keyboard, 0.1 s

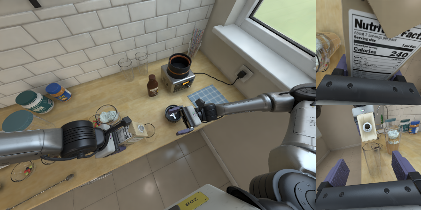R 76 455 148, -95 -6 -31, -31 0 95, 94. L -160 445 63, 23 97 10, 40 0 -92, 60. Camera 620, 0 89 45, 100 0 0

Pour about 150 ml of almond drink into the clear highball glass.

L> r1 k1 j1 x11
